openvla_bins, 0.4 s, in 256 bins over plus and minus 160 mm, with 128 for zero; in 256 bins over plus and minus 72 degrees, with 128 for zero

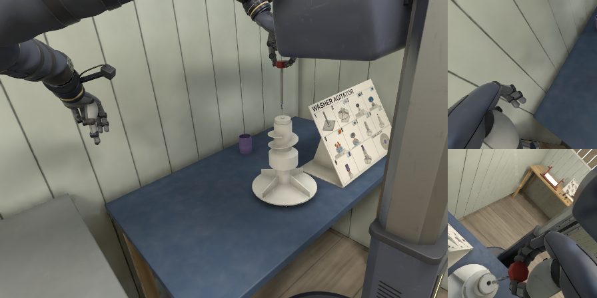R 167 -247 794, 11 89 45, 77 21 -60, 27, tips 15 22 124, 24 64 126, 6 64 125, -10 42 56, -22 42 51. L -337 -43 766, 11 89 44, 18 42 -89, 68, tips 15 -5 124, 24 -88 125, 6 -88 125, -10 -40 66, -22 -39 59. Base. Camera 587, -11 -89 -44

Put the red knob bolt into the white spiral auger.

129 141 132 127 125 127 34 128 124 130 129 129 128 128 130 129 128 129 127 128 128 128 128 128 128 128 128 128 180 128 128 128 128 128 128 128 128 128 128 128 128 128 128 128 128 128 128
